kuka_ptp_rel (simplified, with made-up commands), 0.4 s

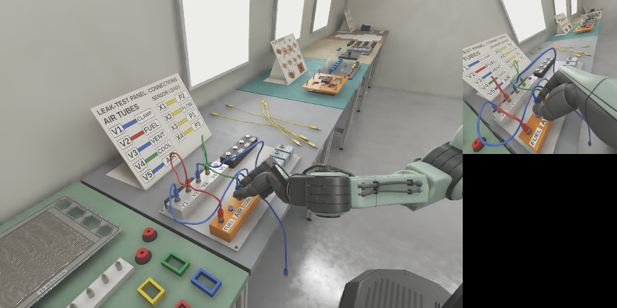R joints -53 26 79 -56 -90 137, 627 377 971, 72 23 -65, 27 -96 -3, 0, tips 20 46 148, 22 71 150, 8 53 76, -13 51 67. Torso joints 692. Base. Camera 373 808 1410, 45 -70 -55, -85 -53 -2

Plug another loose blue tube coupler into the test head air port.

PTP_REL {A1 0.85, A2 2.21, A3 -8.42, A4 -0.70, A5 3.66, A6 3.87}
